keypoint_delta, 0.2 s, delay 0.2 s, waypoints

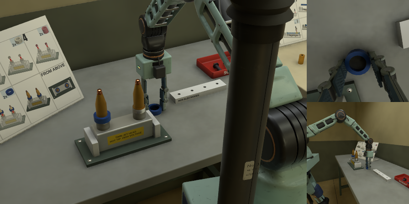R -12 752 1106, 0 100 -1, 91 1 42, 45. Base. Camera 775, -1 55 83, 100 2 0

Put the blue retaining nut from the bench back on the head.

R500489500511500499489500501 B500500500
